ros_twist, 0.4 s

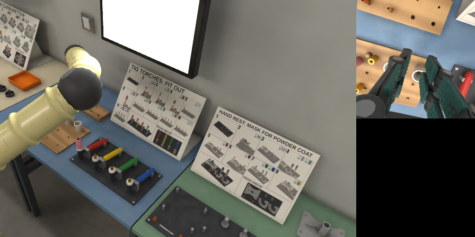R 733 -76 141, 0 0 -100, 0 -100 0, 25. Base. Camera 21 -1010 1026, 66 39 -64, 57 -81 10

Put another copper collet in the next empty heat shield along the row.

twist: {linear: {x: 0.102, y: 0.148, z: -0.045}, angular: {x: 0.00, y: 0.00, z: 0.00}}
gripper: {position: 0.025}
cmd_vel: {linear: {x: 0.000, y: 0.000}, angular: {z: 0.000}}
